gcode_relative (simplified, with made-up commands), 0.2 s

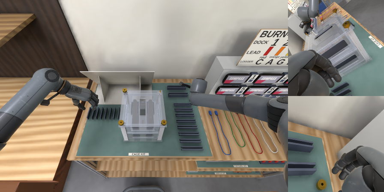R 664 -332 87, 0 0 -100, 77 -63 -1, 51, tips 17 13 124, 27 81 125, 6 81 125, -15 79 121. L 497 274 216, -1 0 -100, -11 99 0, 32, tips 17 -22 124, 26 -71 125, 6 -71 124, -15 -71 121. Base. Head -1 52. Camera 126 0 772, 62 -1 -78, -1 -100 0

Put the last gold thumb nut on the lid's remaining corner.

T1 G91 G1 X14.4 Y-3.5 Z-15.9 A0.0 B-0.1 C-6.9 S44.5
T1 M100 (thumb) -0.9 2.7 0.0
T1 M100 (index) -0.3 -2.7 0.0
T1 M100 (middle) 0.0 -3.0 0.0
T1 M100 (ring) 0.3 -2.7 0.0
T2 G91 G1 X4.7 Y9.1 Z-3.2 A0.1 B-0.1 C2.6 S32.5
